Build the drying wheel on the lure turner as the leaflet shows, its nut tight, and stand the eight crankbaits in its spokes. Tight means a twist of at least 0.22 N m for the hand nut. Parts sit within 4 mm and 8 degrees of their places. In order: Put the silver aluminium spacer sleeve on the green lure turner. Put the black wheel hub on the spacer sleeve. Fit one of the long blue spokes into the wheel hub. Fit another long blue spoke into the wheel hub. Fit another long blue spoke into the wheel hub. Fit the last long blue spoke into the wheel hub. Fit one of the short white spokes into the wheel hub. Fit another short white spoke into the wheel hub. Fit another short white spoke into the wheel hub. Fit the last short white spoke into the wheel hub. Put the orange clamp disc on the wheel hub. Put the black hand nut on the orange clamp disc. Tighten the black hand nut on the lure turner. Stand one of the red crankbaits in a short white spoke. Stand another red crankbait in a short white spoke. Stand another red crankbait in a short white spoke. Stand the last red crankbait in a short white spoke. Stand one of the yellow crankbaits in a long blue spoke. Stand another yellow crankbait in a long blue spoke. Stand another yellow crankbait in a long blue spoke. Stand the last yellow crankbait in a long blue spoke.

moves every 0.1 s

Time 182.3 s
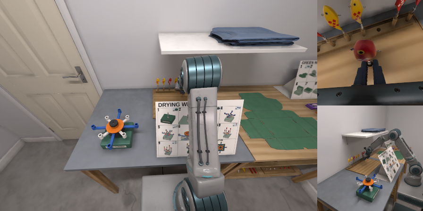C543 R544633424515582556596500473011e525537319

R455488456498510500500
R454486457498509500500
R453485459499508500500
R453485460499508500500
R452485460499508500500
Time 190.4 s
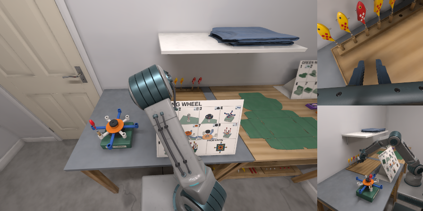C543 R515629424526575561589506456024e496541312

R559504525499497500500
R558504524498497500500
R559504523498497499500
R559504523498496499500
R557504523498496499500
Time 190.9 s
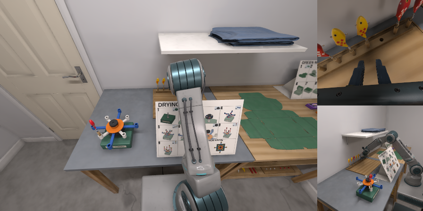C543 R543631435523576560592503460024e522543326

R554504521497497499500
R546505519497498499500
R538506517498498499500
R527506513
R517506509500499500500
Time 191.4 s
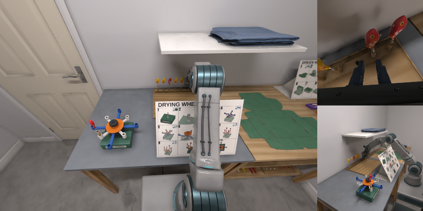C543 R568634446522579558594500465024e541550335

R508504506500499500500
R503503503
hold
hold
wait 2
R502505503
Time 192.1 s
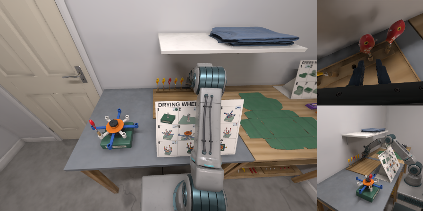C543 R571636448521579558594500466024e543552336

R504510507
R505514511
R504515511
R502512509
R502508506
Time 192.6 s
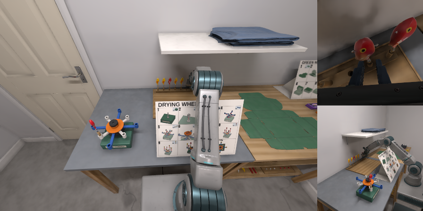C543 R573642453521579558594500466024e545558341

hold
R500501501
R500500500500500500483
R500500500
hold
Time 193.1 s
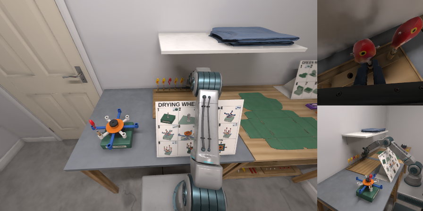C543 R574643454521579558594500466011e545559342

hold
R500499500
R500495500
R500489500
R500484500
R500482500
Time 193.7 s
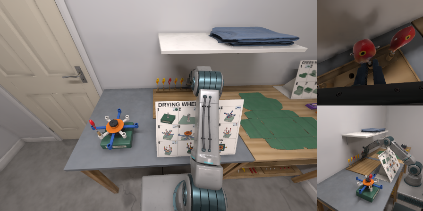C543 R574640454521579558594500466011e545558341

R500488499
hold
hold
hold
R497497495499498499500
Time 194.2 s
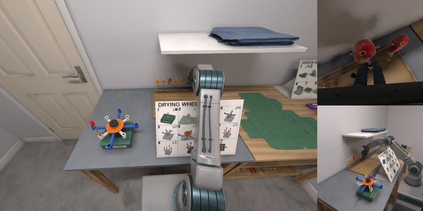C543 R574636453521579558594500466011e545557340

R494495489498495497500
R487497479496491494500
R480502470494486492500
R473505462492481490500
R467506457490478489500
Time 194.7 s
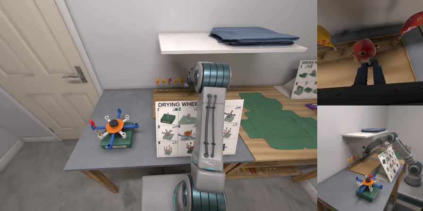C543 R563636438518582555598484492011e542547332

R463505455488476489500
R461504455488475489500
R460503457488475490500
R459501458488475490500
R458499460488474491500
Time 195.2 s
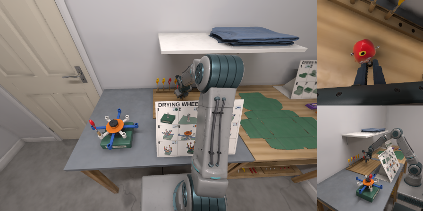C543 R542638415512589543586469541011e538536319

R456497461488474492500
R456496463487474494500
R455494464487474495500
R455492466488473495500
R454491467488473496500
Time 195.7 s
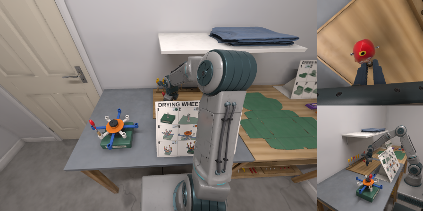C543 R518634396505596527551475582011e536531310

R453489468487473498500
R453488469487473499500
R452486471488473501500
R451486472488473502500
R451485473488473503500
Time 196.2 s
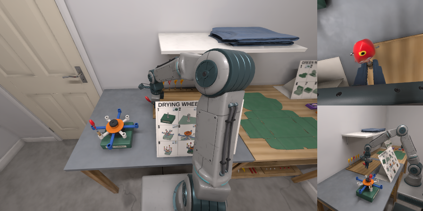C543 R495628381497600508508493599011e534530308

R451484474488473504500
R451482475488473506500e498508516
R451482476489473507500e497510519
R451482478489474508500
R450482479489474509500
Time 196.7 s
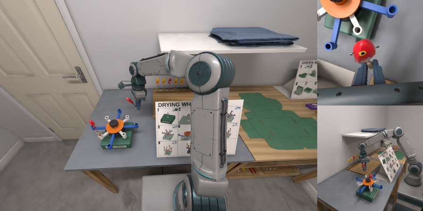C543 R466618367489597481454512588011e532535317

R450482480489475511500
R451482481489475512500
R451483483489476514500
R452485485489477514500
R457489487491480514500
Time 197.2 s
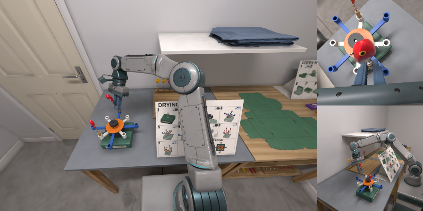C543 R440609358481587455417511555011e523547331

R463494489492484513500
R471500492493487511500
R478507495495490509500
R486511497497495506500
R494511499499498503500
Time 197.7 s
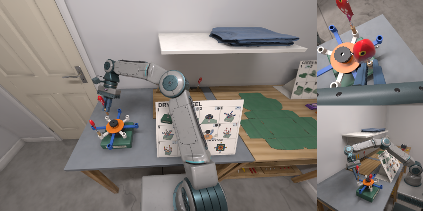C543 R427611355477579443408501539011e514559340

R499507499
hold
R500500500
hold
hold
R497500498
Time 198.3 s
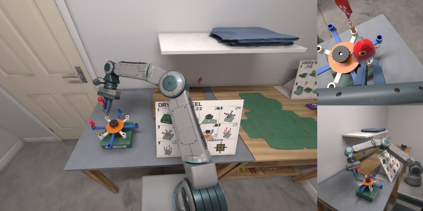C543 R427612355477579443408500538011e514560340

R495500496499500500500
R496501497
R498502499
R500503500
R500504499
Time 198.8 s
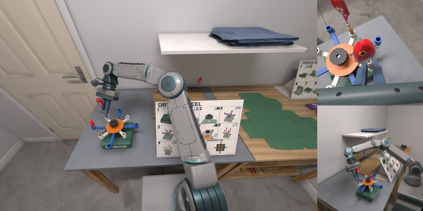C543 R425613354477579443408501538011e513560340

R500504500
R500504500
R500506500
R501508500
R501509501
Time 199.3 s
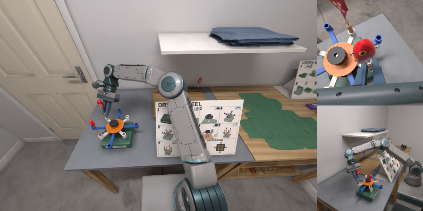C543 R425617353477578442407501538011e513561341

R500508501
R500506501
R500505500
hold
hold
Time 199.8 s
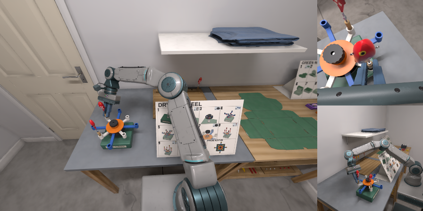C543 R425620354477579443408501538011e513562342

hold
R500500501500500500514
hold
hold
hold
R500500499500502500500
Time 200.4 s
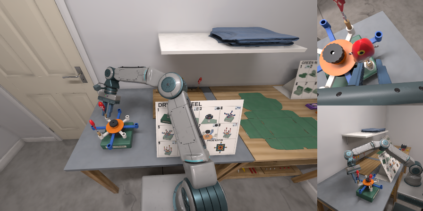C543 R425620354477578443408501538025e513562342

R500500499499507501500
R500499500498512502500
R501499500498516502500
R500499500498519502500
R500499500497521502500
